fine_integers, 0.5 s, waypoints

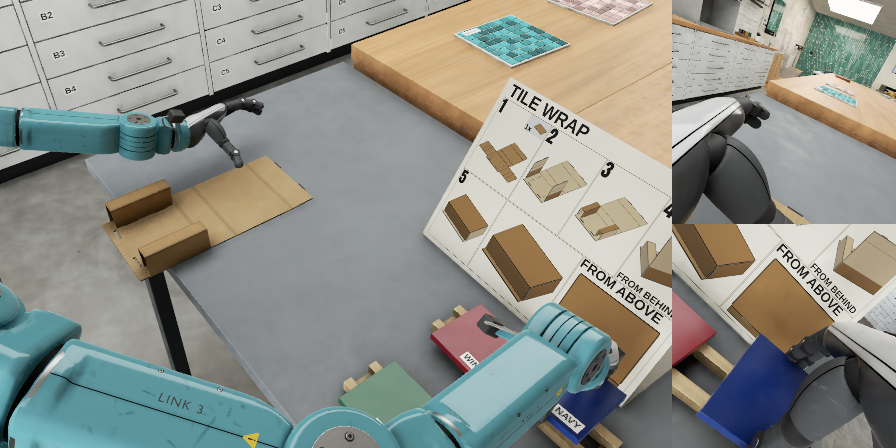R 576 -552 72, 0 0 -100, 98 -18 0, 96, tips 15 -8 124, 21 103 125, 4 103 125. L 685 165 70, 54 -72 -43, -82 -56 -10, 96, tips 15 36 107, 21 -130 107, 4 -130 108. Base. Camera 43 -640 775, 54 50 -68, 68 -73 0
57625,-55159,7203,24050,20152,7,9600,1488,-846,12412,2109,10286,12497,382,10260,12494,68461,16461,7014,20411,-11597,13640,9600,1469,3597,10665,2106,-12991,10685,428,-13046,10805,0,0,0

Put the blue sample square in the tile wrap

55159,-41904,8841,24060,20168,1,8124,1691,3369,12612,2017,7363,12836,386,9024,12574,68481,16498,6988,20410,-11592,13648,9600,1456,3601,10674,2098,-13010,10771,431,-13047,10801,-5,9,-1
